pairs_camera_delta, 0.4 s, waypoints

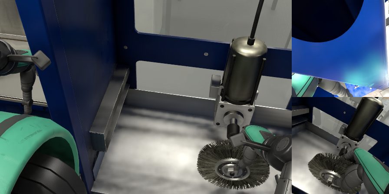R 223 144 788, -24 62 75, 15 -74 66, 25, tips 15 20 125, 23 60 126, 4 60 125, -12 58 122, -27 55 109. L -245 -14 745, 0 71 70, -20 69 -70, 96, tips 15 12 123, 21 -106 124, 4 -106 125, -13 -107 122, -28 -104 102. Camera 850, 0 -71 -70

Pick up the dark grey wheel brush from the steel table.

R: position x=+1 y=-1 z=+4 grip=-15 thumb thumb_x=+2 thumb_y=+37 thumb_z=-12 index index_x=-2 index_y=-20 index_z=-8 middle middle_x=+1 middle_y=-11 middle_z=-5 ring ring_x=+1 ring_y=-4 ring_z=-1 little little_x=+0 little_y=+0 little_z=+0 | L: position x=-1 y=+0 z=-1
